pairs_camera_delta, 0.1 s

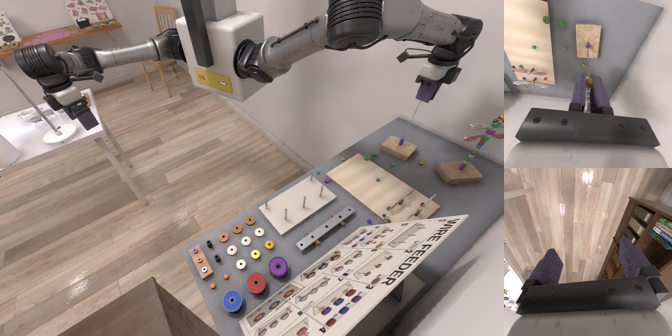R -519 -151 715, 10 68 72, 79 39 -48, 94. L 530 -221 711, 10 68 73, 83 -46 32, 12. Base. Camera 1450, -10 -68 -72

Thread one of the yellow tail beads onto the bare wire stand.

R: position x=+0 y=+0 z=+0 | L: position x=+0 y=+1 z=+2 rotation rx=-1.3 ry=+0.8 rz=-0.6 grip=-3 | base forward=+0 left=+0 turn_left=+0.0
